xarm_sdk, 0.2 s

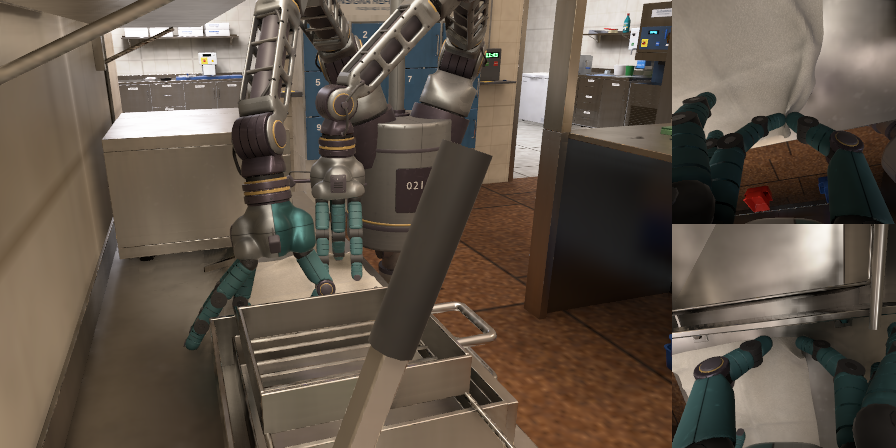R 785 -543 32, 22 6 -97, -12 -99 -8, 40, tips 0 -35 232, 37 163 207, 0 33 235, -37 164 206. L 484 -356 50, 1 0 -100, -97 26 -1, 0, tips 0 18 230, 37 -124 232, 0 -9 231, -37 -129 231. Camera 1651 -696 525, -91 26 -32, 28 96 -1
right.set_servo_cartesian([785.2, -543.2, 32.0, -175.0, -12.2, -8.1])
right.set_gripper_position(167)
right.move_thumb(0.0, -35.0, 231.6)
right.move_index(36.8, 163.5, 206.8)
right.move_middle(0.0, 32.9, 234.6)
right.move_ring(-36.8, 163.8, 206.3)
left.set_servo_cartesian([484.3, -355.7, 50.5, -179.6, 0.0, -105.1])
left.set_gripper_position(0)
left.move_thumb(0.0, 18.3, 229.7)
left.move_index(36.8, -124.2, 232.4)
left.move_middle(0.0, -8.8, 231.0)
left.move_ring(-36.8, -128.6, 230.7)

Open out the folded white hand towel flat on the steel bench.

right.set_servo_cartesian([784.8, -543.6, 28.7, -174.7, -12.2, -8.1])
right.set_gripper_position(192)
right.move_thumb(0.0, -35.6, 231.6)
right.move_index(36.9, 163.7, 206.6)
right.move_middle(0.0, 38.6, 236.1)
left.set_servo_cartesian([492.6, -357.6, 66.6, -179.7, 0.2, -105.1])
left.move_thumb(0.0, 5.7, 224.2)
left.move_middle(0.0, 10.2, 222.0)
left.move_ring(-36.9, -125.2, 231.5)
